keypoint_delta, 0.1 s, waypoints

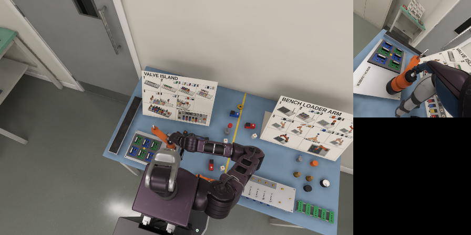R -45 1115 347, 0 100 0, -75 0 66, 81, tips 13 -11 103, 22 92 103, 5 94 104, -9 34 55, -18 33 50. Base. Camera 2076, -3 91 41, 100 3 0

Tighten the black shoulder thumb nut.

R474502511501500501500500500t500500500i497497501m499497500r500500500l500500500 B500500500
